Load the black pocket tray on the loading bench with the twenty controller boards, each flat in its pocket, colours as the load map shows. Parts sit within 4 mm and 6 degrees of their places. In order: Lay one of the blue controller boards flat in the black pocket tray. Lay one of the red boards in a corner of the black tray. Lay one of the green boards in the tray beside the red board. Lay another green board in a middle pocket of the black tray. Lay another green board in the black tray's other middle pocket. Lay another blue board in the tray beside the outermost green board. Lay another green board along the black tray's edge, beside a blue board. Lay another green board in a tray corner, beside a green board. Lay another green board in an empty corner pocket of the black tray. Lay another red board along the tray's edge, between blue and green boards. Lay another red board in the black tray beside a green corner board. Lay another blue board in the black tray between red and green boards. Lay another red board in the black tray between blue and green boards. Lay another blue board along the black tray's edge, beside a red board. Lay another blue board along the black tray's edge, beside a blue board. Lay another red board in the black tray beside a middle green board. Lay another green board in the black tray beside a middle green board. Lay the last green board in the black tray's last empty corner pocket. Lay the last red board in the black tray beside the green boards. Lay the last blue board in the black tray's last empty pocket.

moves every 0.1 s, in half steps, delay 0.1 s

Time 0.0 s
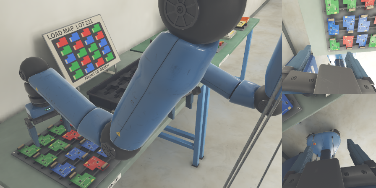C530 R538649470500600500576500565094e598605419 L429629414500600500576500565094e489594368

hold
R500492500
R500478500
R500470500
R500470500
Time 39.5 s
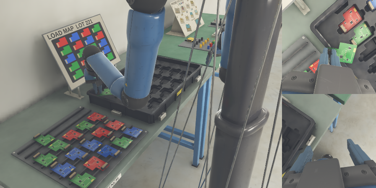C530 R603652590492590543598500519094e590616488 L448655530495595530599500516010e495614448

L579500561504470500500
L579498561503470501500
L578498562502472499500
L578498564502472499500
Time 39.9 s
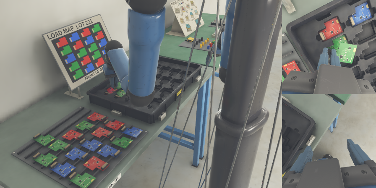C530 R603651589492590543598500519094e590616488 L466654544488595530593500538010e499614452

L579500561502470499500
L579500561504470500500
L579502561504470500500
L579504561503470501500
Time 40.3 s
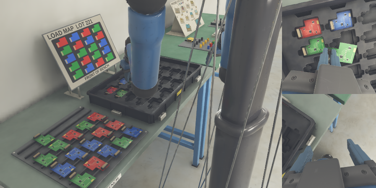C530 R603652590492590543598500519094e590616488 L483655558481594528582499558010e503611461

L579508559503470501500
L579514559502472499500
L576518558502472499500
L566522550503476501500
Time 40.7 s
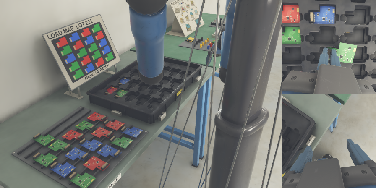C530 R603651590492590543598500519094e590616488 L501658571474594524566499575010e509605476

L554524539503480501500
L538520527502486499500
L522516516502492499500
L510510507
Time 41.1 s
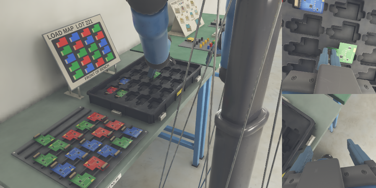C530 R603652590492590543598500519094e590616488 L511662580470593521555499583010e516596488

L503502501
hold
hold
L500508500
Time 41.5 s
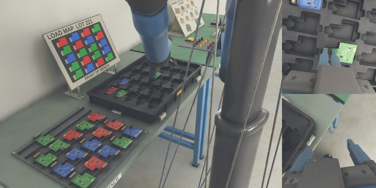C530 R603651590492590543598500519094e590616488 L512663580470593521555498584010e517594490

L500516500
L499514498
L501508497
L503506497
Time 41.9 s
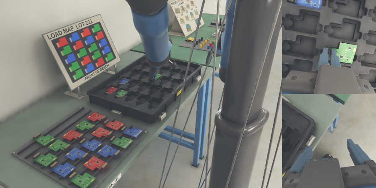C530 R603652590492590543598500519094e590616488 L512666580470593521555498584010e517594491

L504508498497500499500
L500512500492500491500
L498514501486500482510
L498510501490500487507
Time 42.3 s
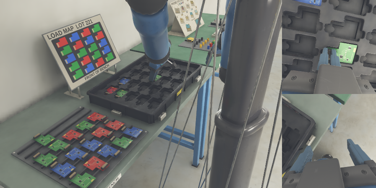C530 R603651589492590543598500519094e590616488 L512668580475595517555499584010e517592493

hold
hold
hold
hold
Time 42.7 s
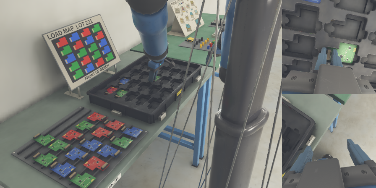C530 R603652590492590543598500519094e590616488 L512669580478597514555500584017e515589496

hold
hold
L500484500
L497468497500500500508
L479460483498506501500
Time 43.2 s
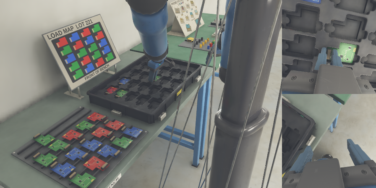C530 R603652590492590543598500519094e590616488 L512668580478597514555500584017e515590495

L460458468498514501500
L439466450500522500500
L425474439500528500500
L421484434500528500500
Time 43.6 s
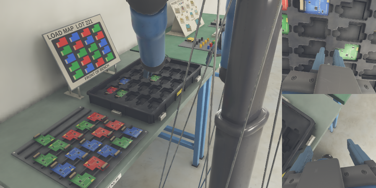C530 R603652590491590543598500519094e590616488 L504659574480597516563500578025e511599484

L418488433500528500500
L418494433498530501500
L421496434499530503500
L421498434501528502500
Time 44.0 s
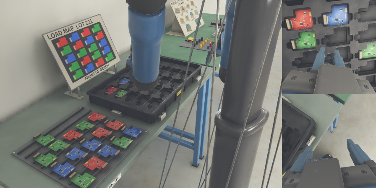C530 R603651590492590543598500519094e590616488 L486656559484597520579500562025e503609468

L420500432500528500500
L420502432498530501500
L421500434498530501500
L421500434498528501500
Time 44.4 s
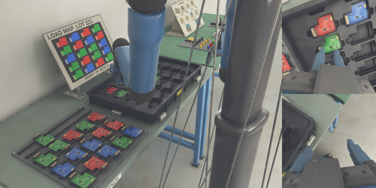C530 R603651590491590543598500519094e590616488 L469656544489597524591500542025e499613455

L421500434500528500500
L421500434500530500500
L422500432499530503500
L422500432499528503500
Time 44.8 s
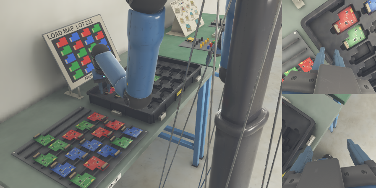C530 R603652590491590543598500519094e590616488 L451656529495597526598499521025e496614448

L421500434498528501500
L421500434500528500500
L420500432500528500500
L422500432498530501500
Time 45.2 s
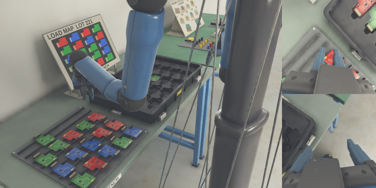C530 R603651590492590543598500519094e590616488 L434656514501596526600500499025e491614445

L423502433498530501500
L422506432499528503500
L422508432499528503500
L423510433500528500500
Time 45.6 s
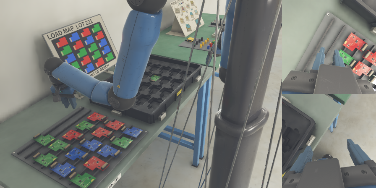C530 R603652590492590543598500519094e590616488 L417657499506597525597500477025e482612445

L423514433500528500500
L423520433498528501500
L425526435499528503500
L436528443499524503500
